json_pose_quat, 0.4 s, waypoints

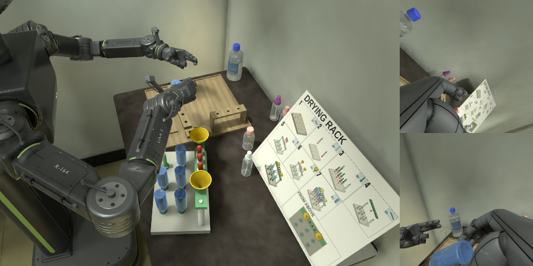R 503 -1 236, -6 81 -58, 97 18 15, 28, tips 13 17 104, 20 58 106, 5 58 105, -8 34 50, -18 34 45. L 541 163 215, -4 -96 27, -97 10 21, 81, tips 12 11 103, 20 -88 105, 5 -89 105, -8 -34 56, -18 -33 50. Base. Camera 383 -762 875, 15 65 -75, 97 -24 -1
{"right": {"position": [0.503, -0.001, 0.236], "rotation": [0.305, -0.542, -0.706, -0.339], "gripper": 0.028, "thumb": [0.013, 0.017, 0.104], "index": [0.020, 0.058, 0.106], "middle": [0.005, 0.058, 0.105], "ring": [-0.008, 0.034, 0.050], "little": [-0.018, 0.034, 0.045]}, "left": {"position": [0.541, 0.163, 0.215], "rotation": [0.632, 0.463, -0.388, 0.485], "gripper": 0.081, "thumb": [0.012, 0.011, 0.103], "index": [0.020, -0.088, 0.105], "middle": [0.005, -0.089, 0.105], "ring": [-0.008, -0.034, 0.056], "little": [-0.018, -0.033, 0.050]}, "base": [0.000, 0.000, 0.000]}

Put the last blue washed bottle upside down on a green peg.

{"right": {"position": [0.459, -0.055, 0.237], "rotation": [0.181, -0.417, -0.864, -0.218], "gripper": 0.013, "thumb": [0.013, 0.025, 0.103], "index": [0.019, 0.053, 0.105], "middle": [0.005, 0.055, 0.104], "ring": [-0.008, 0.035, 0.050]}, "left": {"position": [0.542, 0.166, 0.217], "thumb": [0.012, 0.010, 0.104], "index": [0.020, -0.090, 0.104], "little": [-0.018, -0.032, 0.050]}}
